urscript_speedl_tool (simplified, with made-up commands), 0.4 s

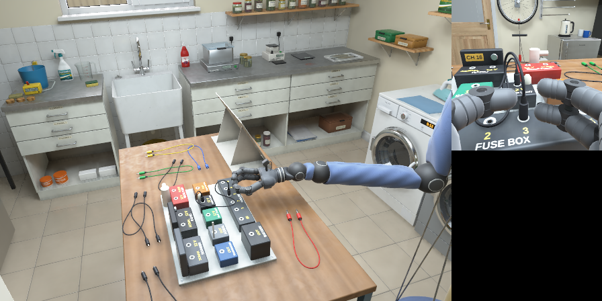R 2 769 1074, -99 12 -12, -11 5 99, 20, tips 0 -22 159, 15 20 160, -15 20 160. Base. Camera 871, -2 50 87, 100 3 0

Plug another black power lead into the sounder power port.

speedl(in_tool([0.139, 0.007, -0.083, -0.02, -0.08, -0.08]), a=5)
rq_move(224)
set_thumb([0.000, 0.003, -0.002])
set_index([0.000, -0.002, -0.001])
set_middle([0.000, 0.000, 0.000])
set_base([0.000, 0.000, 0.000])
